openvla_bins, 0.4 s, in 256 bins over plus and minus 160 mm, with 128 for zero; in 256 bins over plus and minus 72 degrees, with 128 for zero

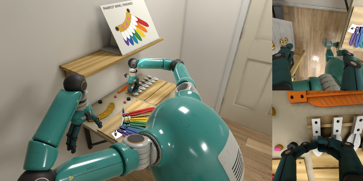R -22 13 1411, -1 85 53, 60 -42 68, 0, tips 0 -8 130, 12 7 131, -12 7 130. L -195 178 737, 1 85 53, 58 -44 69, 126, tips 0 75 145, 12 -74 147, -12 -74 147. Base. Camera 774, -2 -85 -53

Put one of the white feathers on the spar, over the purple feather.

128 117 121 128 128 128 0 128 129 128 128 128 128 128 128 128 128 128 128 128 128 128 255 128 128 128 128 128 128 128 128 128 128 128 128
